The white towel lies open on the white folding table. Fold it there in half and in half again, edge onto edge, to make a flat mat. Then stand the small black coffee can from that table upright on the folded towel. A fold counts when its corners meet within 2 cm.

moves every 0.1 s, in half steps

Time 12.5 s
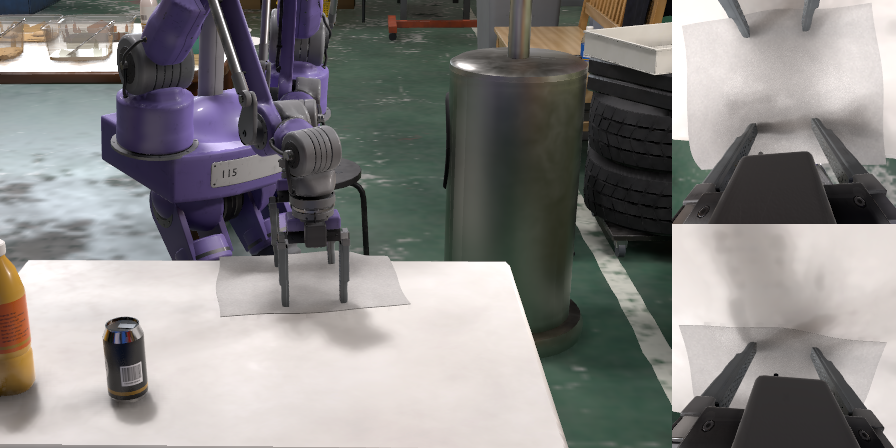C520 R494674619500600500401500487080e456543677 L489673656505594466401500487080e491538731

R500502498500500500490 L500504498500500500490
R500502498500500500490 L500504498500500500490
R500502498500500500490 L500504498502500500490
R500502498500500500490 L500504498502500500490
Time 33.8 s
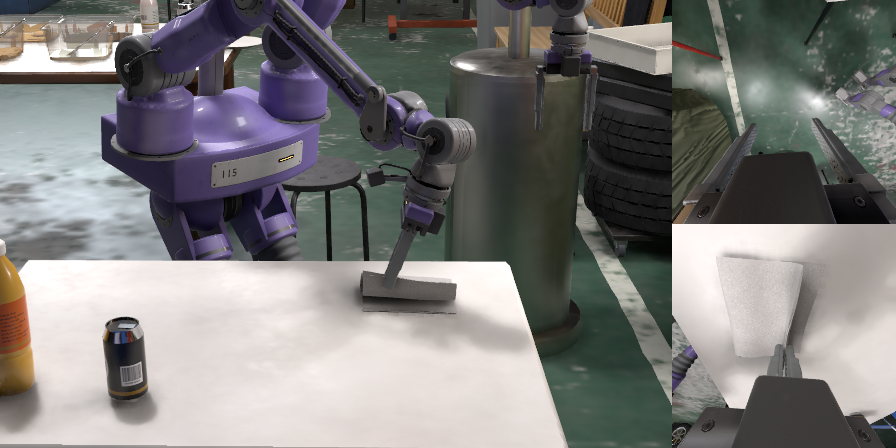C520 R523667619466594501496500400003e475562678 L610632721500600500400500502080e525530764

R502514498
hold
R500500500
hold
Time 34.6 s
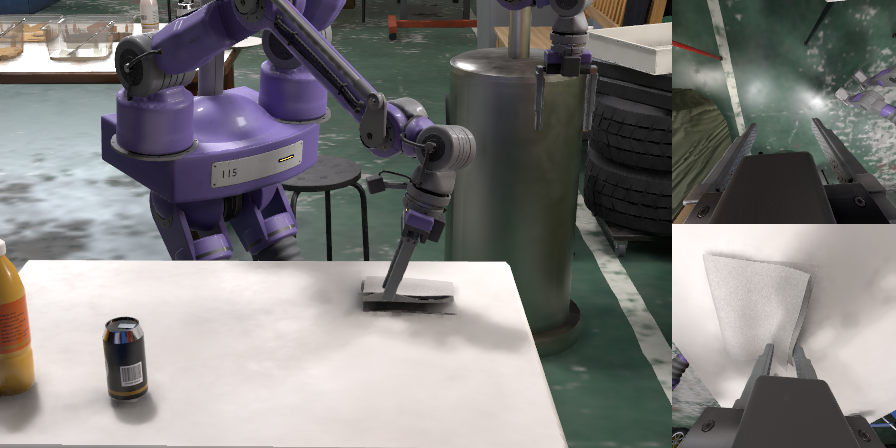C520 R523669616466594497495495400030e476563677 L610632721500600500400500502080e525530764

R498480462474500501500
R499460468472500501500
R500444482482500502500
R499438494
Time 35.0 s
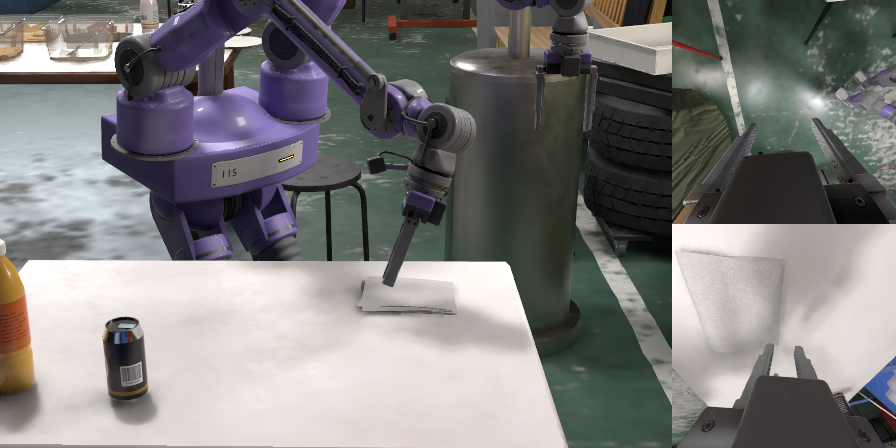C520 R522659610465592483495480402030e475558680 L610632721500600500400500502080e525530764

R498442498498500500500
R500452500
R500472500
hold
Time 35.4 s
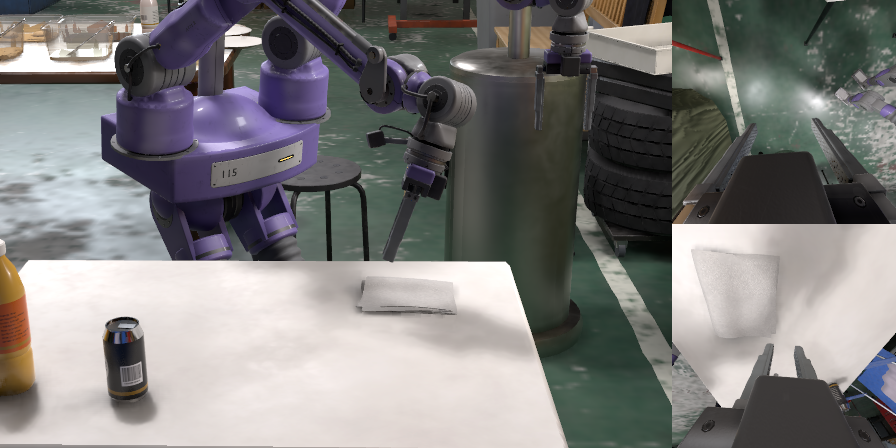C520 R522651610465592482495479402030e472553682 L610632721500600500400500502080e525530764

hold
hold
R499508530508500501492
R498516560516500500482
R498518576518500498500
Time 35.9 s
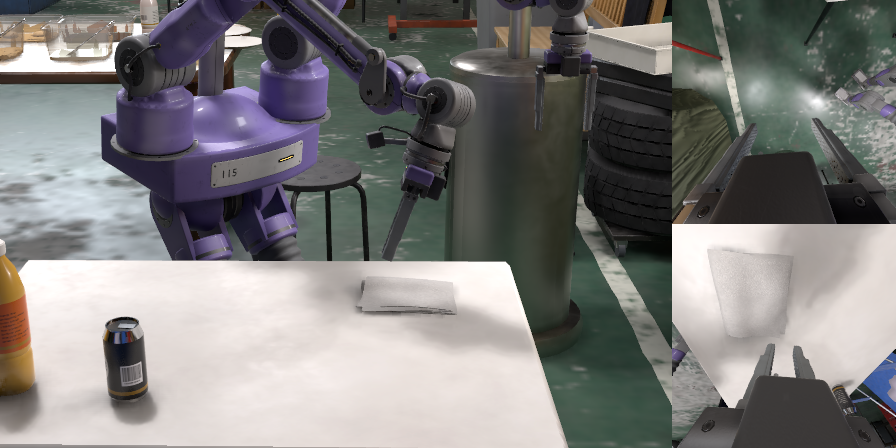C520 R522653616465593487495485401019e472551683 L610632721500600500400500502080e525530764

R495520582520500498500
R495526582520502500500
R496530572518502500500
R499540546
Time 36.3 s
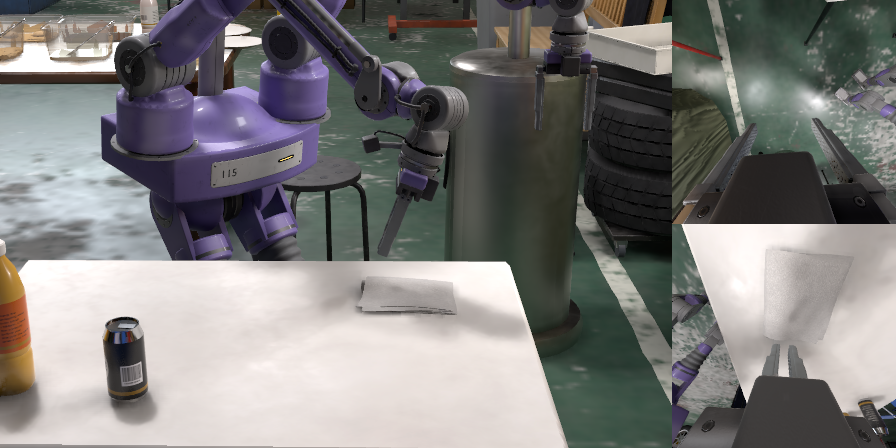C520 R521658633466594500494498400012e472549686 L610632721500600500400500502080e525530764

R500550520
R500552500502500500500
R499544490
R497534488
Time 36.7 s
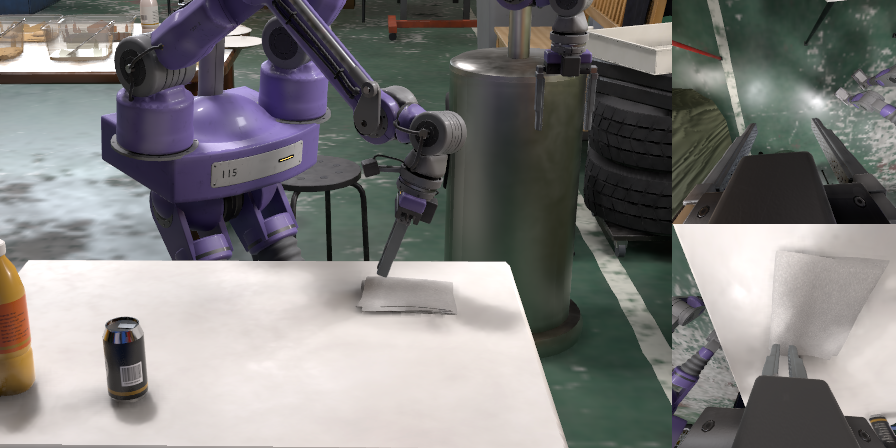C520 R521669635466594502494500400012e475554684 L610632721500600500400500502080e525530764

R499522490
R501494494
R500464498
R500444500
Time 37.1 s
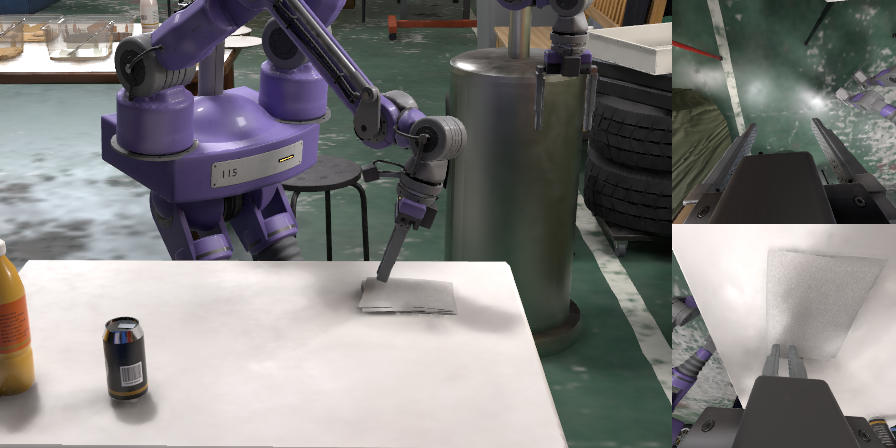C520 R521668633466594502494500400012e475554684 L610632721500600500400500502080e525530764

R500440502
R500460502
R500486500
hold
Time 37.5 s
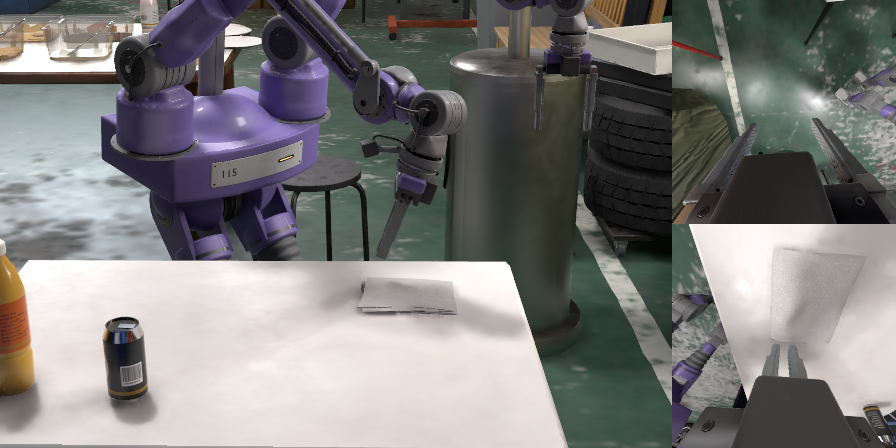C520 R521659633466594502494500400012e472549686 L610632721500600500400500502080e525530764

hold
R485470488498504498508
R471438475496510496517
R458426463493518491500
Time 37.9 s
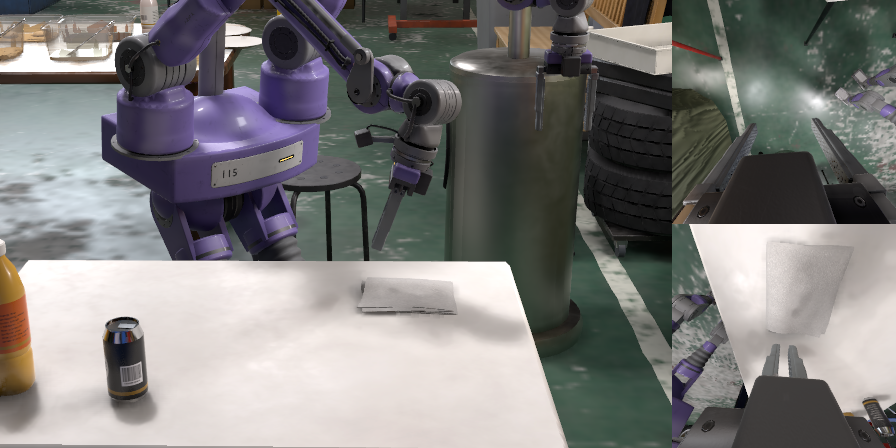C520 R518653631467595502491499400012e469545686 L610632721500600500400500502080e525530764

R450432456487526489526
R441442451485530486500
R433454447485532486509
R428470444487532487500
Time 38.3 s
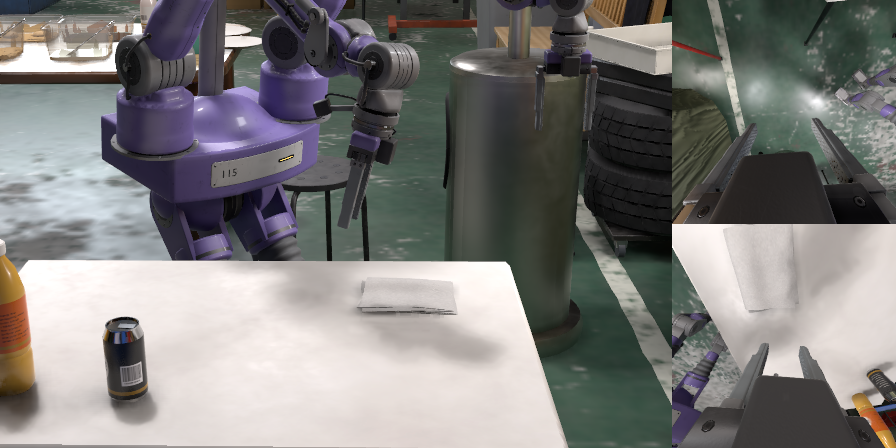C520 R506640620477597498469491405047e457535689 L610632721500600500400500502080e525530764

R424482442487530487508
R422492441485530486500
R422496441485530486509
R422498441485532486500
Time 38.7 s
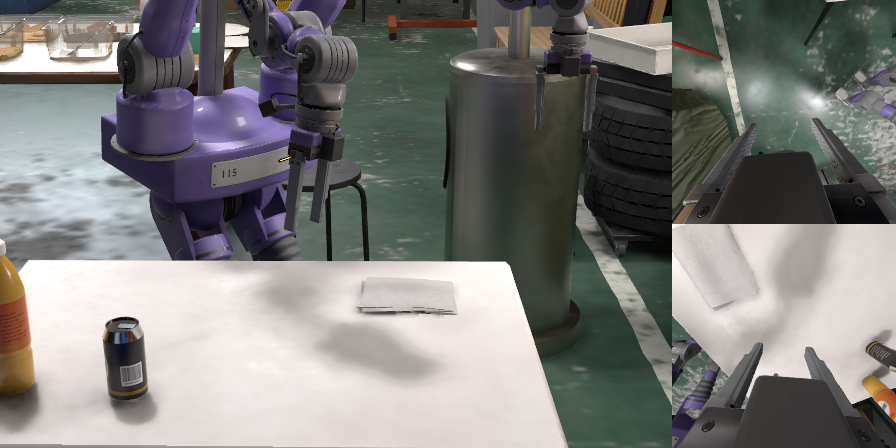C520 R489637608486599493447487416064e447530689 L610632721500600500400500502080e525530764

R422498439485532486509
R422498439486530484500
R422496439485530486503
R422496441485530486500
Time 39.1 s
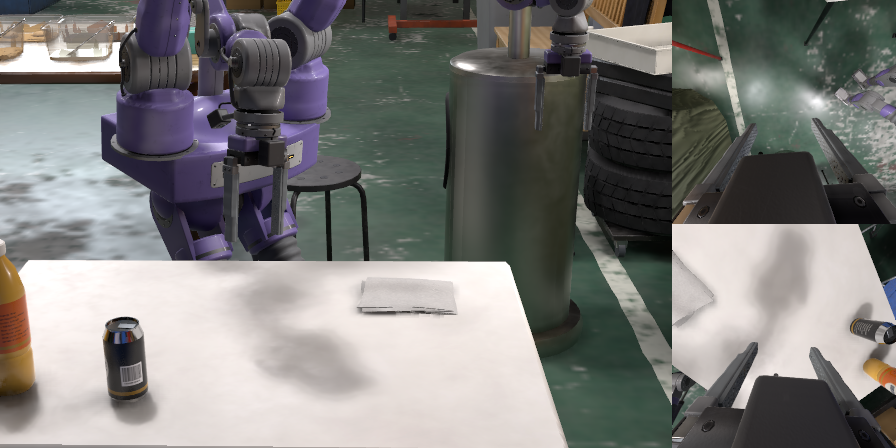C520 R474637596494599486430486430076e440528688 L610632721500600500400500502080e525530764

R422498441485532486500
R422498441485532486500
R422498439485530486500
R422498439485530486500
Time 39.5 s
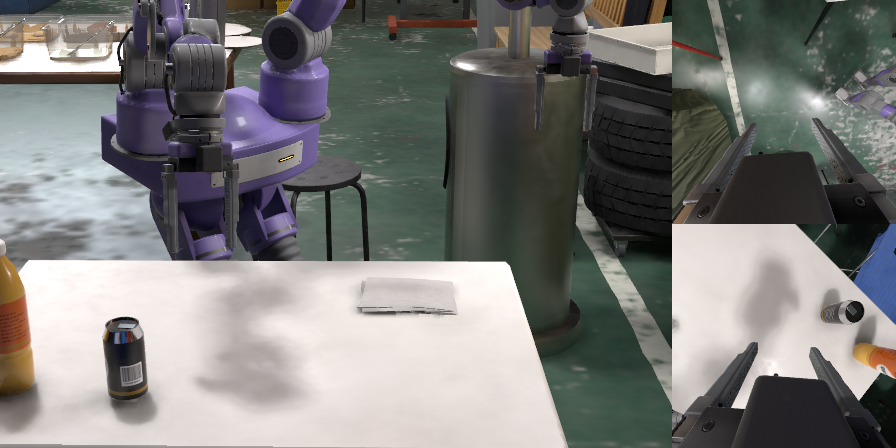C520 R454636582500597475413488453076e435528685 L610632721500600500400500502080e525530764

R424498440487530487500
R430502438487530487500
R439506435487530487500
R453510437487526489500
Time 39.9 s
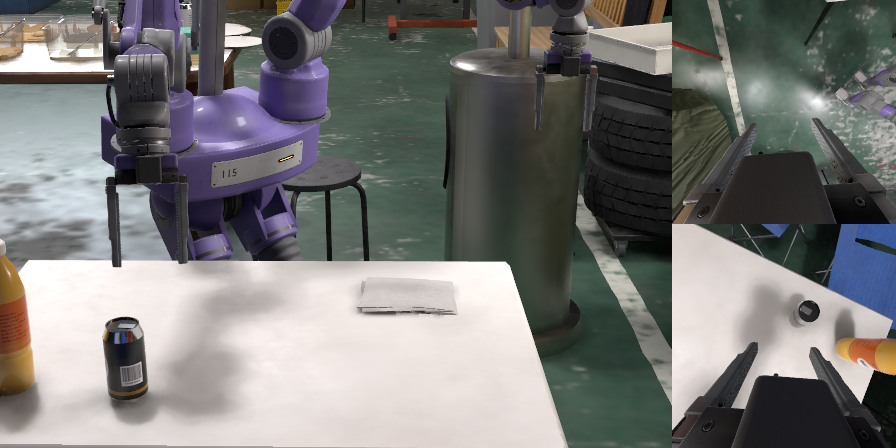C520 R439637568503594466403494475076e430531680 L610632721500600500400500502080e525530764

R466514440489522491500
R479516448491520491500
R491516457493516493500
R497510475
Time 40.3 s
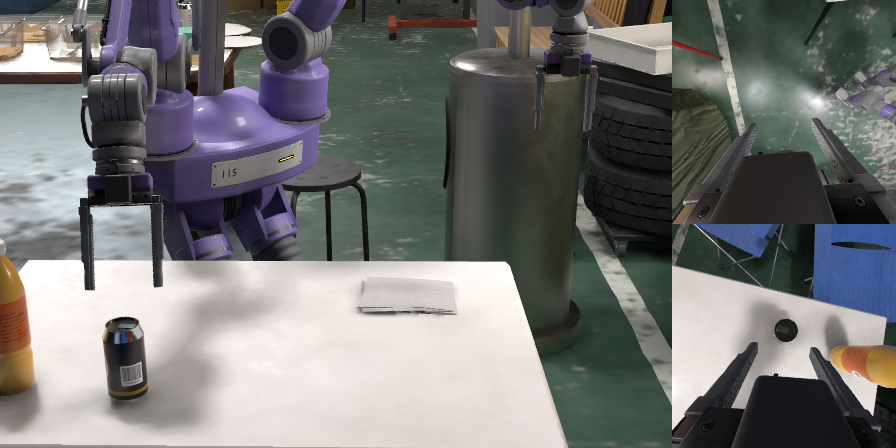C520 R434640557504591459401500490076e428536673 L610632721500600500400500502080e525530764

R499504492498502500500
R500500500
hold
R502504498
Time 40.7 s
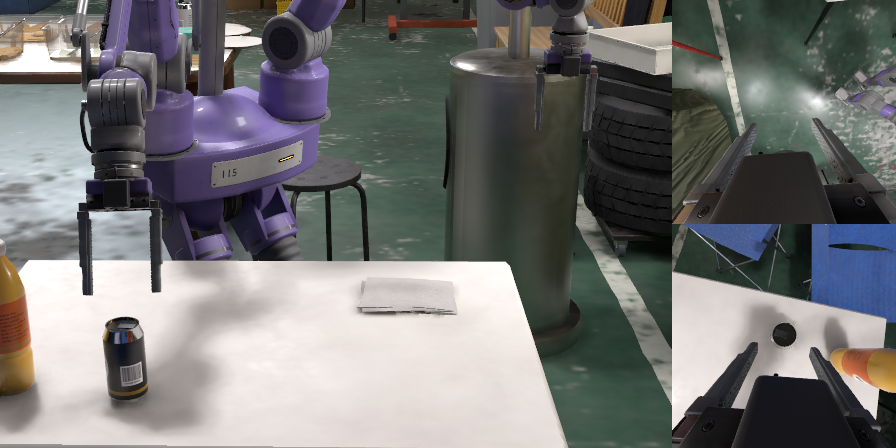C520 R434640556504591458400500491076e428537672 L610632721500600500400500502080e525530764

R501526488
R501550476
R501562470
R501564470
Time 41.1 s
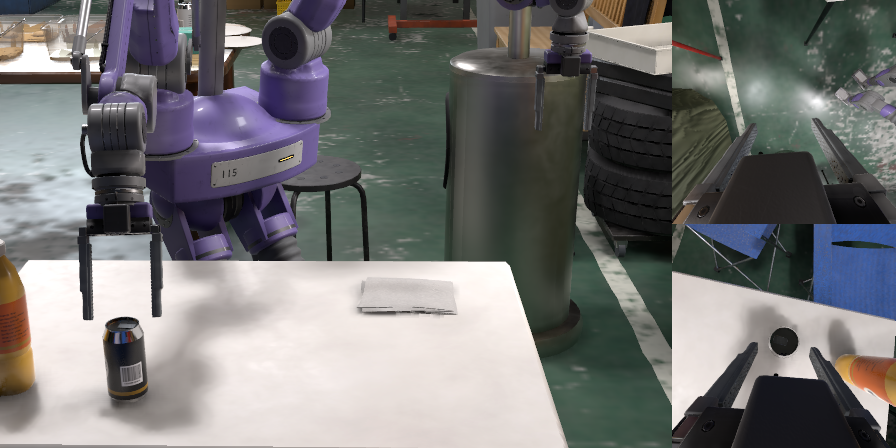C520 R434649551504591458400500491076e428543666 L610632721500600500400500502080e525530764

R501558472
R503552476
R502542480
R501532486
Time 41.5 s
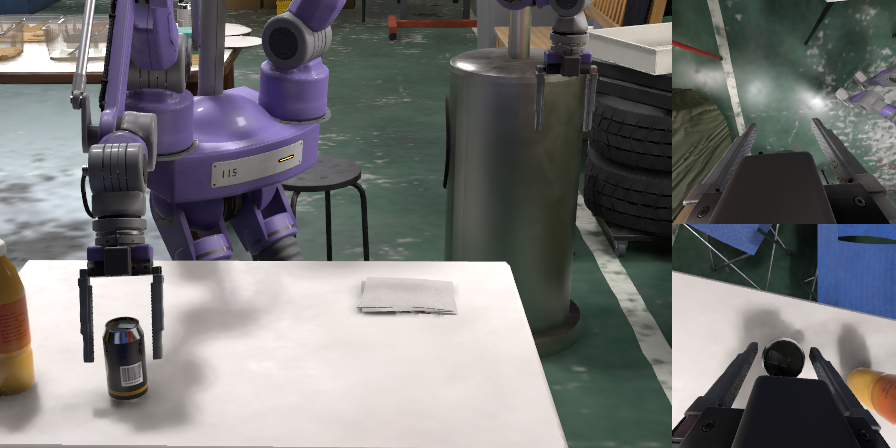C520 R434661546504591458400500491076e429552659 L610632721500600500400500502080e525530764

R501518492
hold
hold
R500498500500500500460
